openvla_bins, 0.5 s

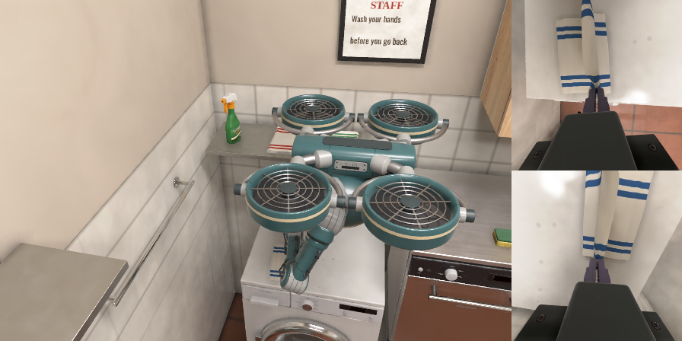R 180 275 1825, 5 83 56, -99 -1 11, 3. L 162 377 1675, 8 63 77, 99 2 -12, 3. Camera 2225, -5 -82 -56

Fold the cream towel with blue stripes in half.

93 152 155 129 134 132 0 89 151 155 89 132 136 17
